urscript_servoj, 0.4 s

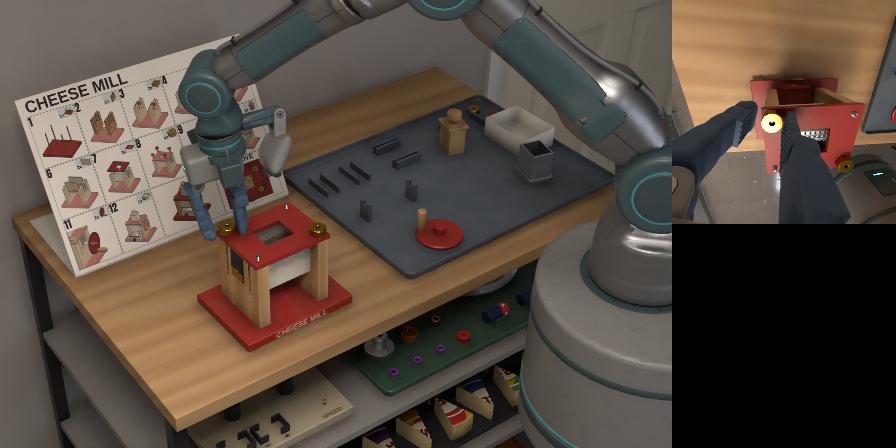R joints -45 43 85 -3 57 -118, 468 420 154, -3 -10 -99, -25 -96 11, 34. Torso joints 269. Base. Camera -759 1073 1165, 67 -46 -59, -56 -83 1
servoj([-0.7860, 0.7557, 1.4798, -0.0603, 0.9994, -2.0676])
rq_move(158)
set_torso([0.269])
set_base([0.000, 0.000, 0.0000])

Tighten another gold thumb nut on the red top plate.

servoj([-0.7968, 0.7536, 1.4844, -0.1079, 0.9690, -2.4529])
set_base([0.000, 0.000, -0.0001])
